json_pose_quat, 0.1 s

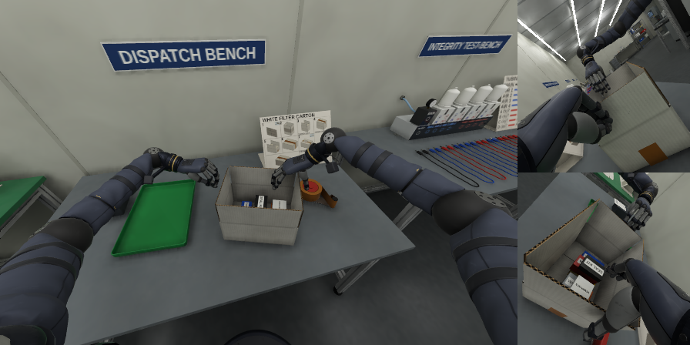R 589 -53 950, 0 0 -100, -4 100 0, 96, tips 15 -12 123, 21 105 124, 4 106 125, -12 106 121, -28 104 102. L 569 233 950, 2 -57 -82, -4 82 -57, 0, tips 15 -41 124, 21 -51 126, 4 -50 125, -12 -51 122, -28 -53 109. Base. Head 7 41. Camera 134 10 1411, 75 9 -66, 12 -99 0
{"right": {"position": [0.589, -0.053, 0.950], "rotation": [0.001, -0.020, 1.000, -0.001], "gripper": 0.096, "thumb": [0.015, -0.012, 0.123], "index": [0.021, 0.105, 0.124], "middle": [0.004, 0.106, 0.125], "ring": [-0.012, 0.106, 0.121], "little": [-0.028, 0.104, 0.102]}, "left": {"position": [0.569, 0.233, 0.950], "rotation": [0.004, -0.020, 0.954, -0.299], "gripper": 0.000, "thumb": [0.015, -0.041, 0.124], "index": [0.021, -0.051, 0.126], "middle": [0.004, -0.050, 0.125], "ring": [-0.012, -0.051, 0.122], "little": [-0.028, -0.053, 0.109]}, "base": [0.000, 0.000, 0.000], "head": [0.120, 0.719]}

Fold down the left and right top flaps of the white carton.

{"right": {"position": [0.588, -0.038, 0.951], "index": [0.021, 0.106, 0.124], "ring": [-0.012, 0.107, 0.121]}, "left": {"position": [0.569, 0.212, 0.949], "thumb": [0.015, -0.045, 0.123], "index": [0.021, -0.048, 0.125], "middle": [0.004, -0.049, 0.124]}}
